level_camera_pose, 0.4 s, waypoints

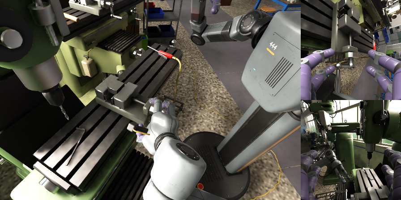R 120 136 545, -56 7 -83, -83 1 56, 151, tips 22 -87 176, 22 87 176, -22 87 176, -22 -87 176. L 27 444 322, -15 55 82, 36 -75 56, 78, tips 22 49 176, 22 -48 176, -22 -49 176, -22 49 176. Camera 1575, 3 74 67, 100 -5 0
R530534386444507417417501556151t500500500i500500500m500500500r500500500 L507611330485555582536425556078t500500500i500500500m500500500r500500500

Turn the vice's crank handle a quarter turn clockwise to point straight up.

L517624321499543590523412542078
